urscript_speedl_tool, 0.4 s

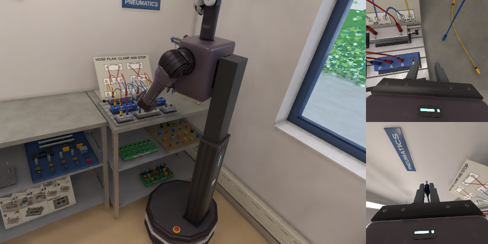R -22 341 1701, -94 -14 30, -10 98 14, 13. L 5 643 1501, -22 82 54, 93 0 38, 40. Base. Camera 1612, 7 51 86, 99 -14 0

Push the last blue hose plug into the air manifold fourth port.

speedl(in_tool([0.002, -0.057, 0.005, 0.00, 0.00, 0.00]), a=5) # right
rq_move(239) # right
speedl(in_tool([0.000, 0.000, 0.000, 0.00, 0.00, 0.00]), a=5) # left
rq_move(162) # left
set_base([0.000, 0.000, 0.000])
